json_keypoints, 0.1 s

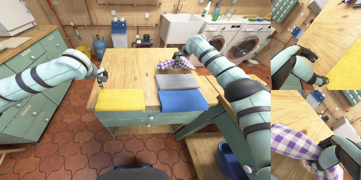R 765 -315 873, 0 0 -100, 100 0 0, 14, tips 12 26 104, 18 53 105, 4 54 105. L 564 136 905, 4 0 -100, -99 14 -4, 53, tips 12 -7 105, 18 -72 105, 3 -72 105. Base. Head -3 34. Camera 223 -5 1241, 64 -4 -77, -5 -100 1
{"right": {"points": [764.7, -315.3, 993.2, 747.4, -315.0, 873.2, 781.9, -315.0, 873.2], "thumb": [12.2, 26.1, 103.7], "index": [18.2, 52.6, 104.6], "middle": [3.6, 53.8, 104.8]}, "left": {"points": [559.2, 137.0, 1025.1, 527.5, 141.5, 903.9, 599.8, 131.3, 906.6], "thumb": [12.4, -6.7, 104.8], "index": [18.0, -72.4, 105.4], "middle": [3.2, -72.2, 105.1]}, "base": [0.0, 0.0, 0.000], "head": [-0.052, 0.600]}

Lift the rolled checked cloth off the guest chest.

{"right": {"points": [759.8, -312.7, 1013.5, 749.3, -312.4, 893.5, 769.8, -312.3, 893.4], "thumb": [13.7, 38.7, 99.6], "index": [17.6, 44.4, 101.9], "middle": [3.7, 50.8, 103.6]}, "left": {"points": [559.1, 137.0, 1025.2, 527.1, 141.6, 903.9, 599.8, 131.2, 906.6], "thumb": [12.5, -6.5, 104.8], "index": [17.9, -71.9, 105.4], "middle": [3.3, -72.1, 105.1]}, "base": [0.2, -0.1, 0.000], "head": [-0.052, 0.602]}
